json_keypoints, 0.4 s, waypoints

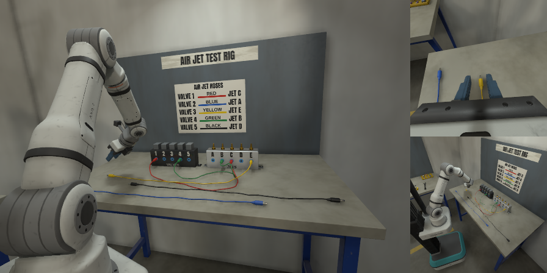R 466 459 105, -13 76 -64, 99 17 0, 32. Base. Camera -58 -398 370, 82 53 -21, 53 -85 -6
{"arm": {"points": [481.8, 368.3, 181.8, 440.9, 454.8, 105.0, 491.9, 463.5, 105.0]}, "base": [0.0, 0.0, 0.000]}

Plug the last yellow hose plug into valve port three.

{"arm": {"points": [487.9, 407.2, 161.4, 438.5, 488.0, 83.2, 488.3, 502.0, 83.4]}}
